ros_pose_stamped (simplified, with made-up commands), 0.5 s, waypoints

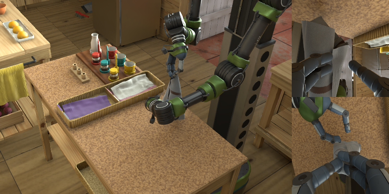R 402 24 308, 22 9 -97, -7 -99 -10, 0, tips 0 -3 142, 12 4 145, -12 3 144. L 459 28 171, -71 -48 -51, 53 -85 6, 27, tips 0 23 146, 12 -21 147, -12 -21 147. Base. Camera 1273 999 1183, -47 -63 -61, -82 57 3
right_pose: {position: {x: 0.4021, y: 0.0242, z: 0.3079}, orientation: {x: -0.992, y: 0.042, z: -0.107, w: 0.048}}
right_gripper: {position: 0.0000}
right_thumb: {thumb_x: 0.0000, thumb_y: -0.0034, thumb_z: 0.1415}
right_index: {index_x: 0.0115, index_y: 0.0038, index_z: 0.1447}
right_middle: {middle_x: -0.0115, middle_y: 0.0028, middle_z: 0.1443}
left_pose: {position: {x: 0.4594, y: 0.0278, z: 0.1709}, orientation: {x: 0.840, y: 0.226, z: -0.468, w: 0.159}}
left_gripper: {position: 0.0270}
left_thumb: {thumb_x: 0.0000, thumb_y: 0.0227, thumb_z: 0.1456}
left_index: {index_x: 0.0115, index_y: -0.0214, index_z: 0.1467}
left_middle: {middle_x: -0.0115, middle_y: -0.0212, middle_z: 0.1466}
base: {forward: 0.0000, left: 0.0000, turn_left: 0.000}

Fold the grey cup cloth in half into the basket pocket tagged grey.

right_pose: {position: {x: 0.4019, y: 0.0240, z: 0.3075}, orientation: {x: -0.992, y: 0.042, z: -0.107, w: 0.047}}
right_thumb: {thumb_x: 0.0000, thumb_y: 0.0092, thumb_z: 0.1347}
right_index: {index_x: 0.0115, index_y: -0.0077, index_z: 0.1390}
right_middle: {middle_x: -0.0115, middle_y: -0.0076, middle_z: 0.1389}
left_pose: {position: {x: 0.4373, y: 0.0138, z: 0.1706}, orientation: {x: 0.839, y: 0.226, z: -0.468, w: 0.159}}
left_gripper: {position: 0.0240}
left_thumb: {thumb_x: 0.0000, thumb_y: 0.0217, thumb_z: 0.1456}
left_index: {index_x: 0.0115, index_y: -0.0204, index_z: 0.1467}
left_middle: {middle_x: -0.0115, middle_y: -0.0195, middle_z: 0.1466}
base: {forward: -0.0001, left: 0.0000, turn_left: 0.000}
